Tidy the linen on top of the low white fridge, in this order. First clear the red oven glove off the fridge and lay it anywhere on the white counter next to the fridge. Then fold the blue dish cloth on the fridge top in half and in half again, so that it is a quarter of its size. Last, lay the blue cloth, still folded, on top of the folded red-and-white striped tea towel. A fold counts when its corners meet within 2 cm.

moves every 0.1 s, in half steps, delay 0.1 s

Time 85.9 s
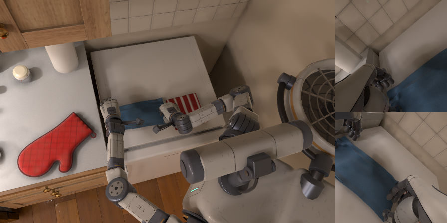C567 R542804363500600502466498594022t515529624i521566625m504567625r487568622l472569609e613748368 L486806369495597522523522405048t515485624i521422625m504421626r487421621l472419609e500740274

R499502502
R500508500
R500512500498500499500
R500516500
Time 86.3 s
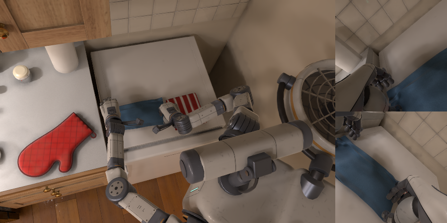C567 R543805363500600502466498594025t515527624i521567625m504567626r487568622l472569609e613748368 L486806369495597522523522405048t515485624i521422625m504421626r487421621l472419609e500740274

R501518498
R501516498
R498512499
hold
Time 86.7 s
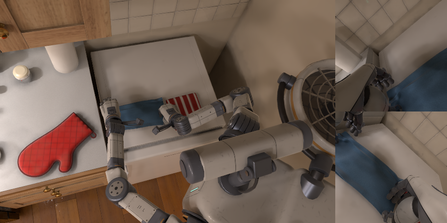C567 R543809363500600501466499594025t515527624i521567625m504567626r487568622l472569609e613749367 L486806369495597522523522405048t515485625i521422625m504421626r487421621l472419609e500740274

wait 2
R500502500m500501500
R500504500
R500506500
Rm500501500
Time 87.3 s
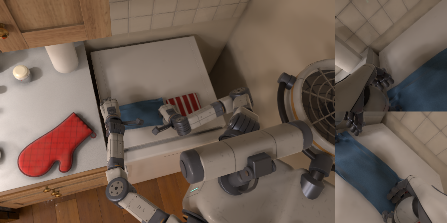C567 R542809363500600501466499594025t515527624i521567625m504566625r487568622l472569609e613750366 L486806369495597522523522405048t515485625i521422625m504421626r487421621l472419609e500740274

R500506500
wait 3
Rt500504500i500495500m500496501r500495500l501495500 Lt501500500
hold
R502508501t500504500i500495500m500496500r500495500l500495500
R502508501t500504500i500494500m500495500r500495500l500495500
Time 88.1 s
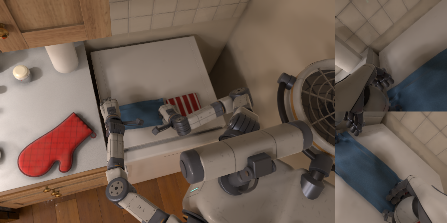C567 R542809363499600501466499594018t515530624i521563626m504563625r487563622l473565609e613750366 L486806369495597522523522405048t515484624i521422625m504421626r487421621l472419609e500740274

Rr500495500l500495500
Rt500504500i500494500m500496501r500495500l500495500 Lt500501500
Rt500504500i500494499m500496500r500495500l500495500
Rt500504500i500494499m500496500r500495500l500495500
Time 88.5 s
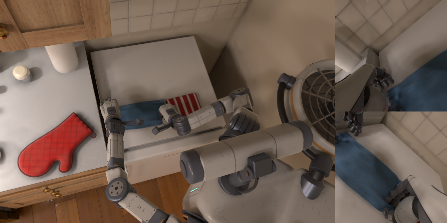C567 R542809363499600501466498594009t515533624i521557626m504557625r487558622l472559609e613750366 L486806369495597522523522405048t515485624i521422625m504421626r487421621l472419609e500740274

R502506499t500504500i500494500m500496500r500495500l500495500
Rt500505500m500496501r500494500l500495500
R502508501t500505500i500494499m500496501r500494500l500495500
Rt500506500i500495498m500496500r500495500l500495500
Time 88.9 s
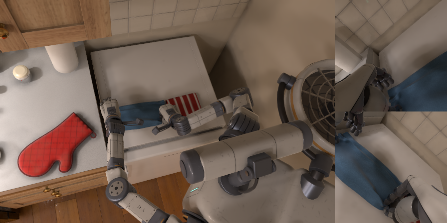C567 R542809363499600501466499594001t515536625i521552626m504552625r487551622l472553609e613750366 L486806369495597522523522405048t515485624i521422625m504421626r487421621l472419609e501740274

R502508499t500502499m500495500
Rt500507498i499495498m500499499
R502508499t501513496i499492498m500498499
Rt502519494i499490496m500497498
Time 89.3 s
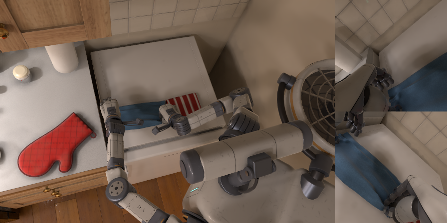C567 R542809363499600501466499594000t515536625i521550625m504550625r487547622l472549609e613750366 L486806369495597522523522405048t515485624i521422625m504421626r487421621l472419609e501740274

hold
Ri498490496
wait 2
R501496502
R500488506
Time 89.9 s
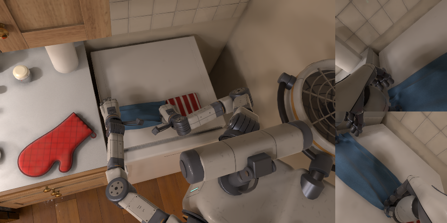C567 R542809363499600501466499594000t514537625i521549625m503550625r487547622l472549609e613750366 L486806369495597522523522405048t515485624i521422625m504421626r487421621l472419609e501740274

R497478510498500499500m501496498
R493468510
R488460519
R486456527
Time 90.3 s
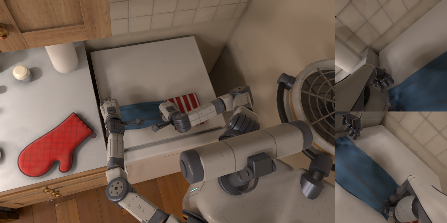C567 R541805365500600500466500594000t514537625i521549625m504550625r487547622l472549609e613748368 L486806369495597522523522405048t515485624i521422625m504421626r487421621l472419609e500740274

R481458534
R480462540
R479468542
R476472543
